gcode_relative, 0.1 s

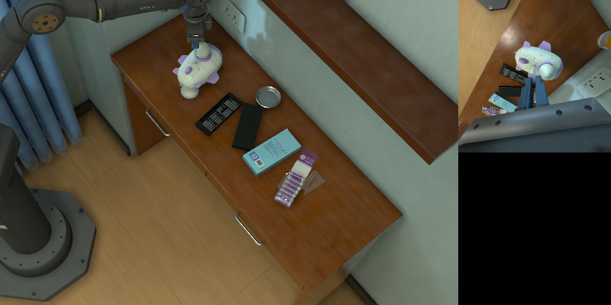R 369 -599 227, 0 0 -100, 99 15 0, 7. Camera -712 -754 1701, 45 1 -89, 11 -99 4

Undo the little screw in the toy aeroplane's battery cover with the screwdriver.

G91 G1 X0.0 Y0.0 Z0.0 A0.0 B0.0 C0.5 S0.0
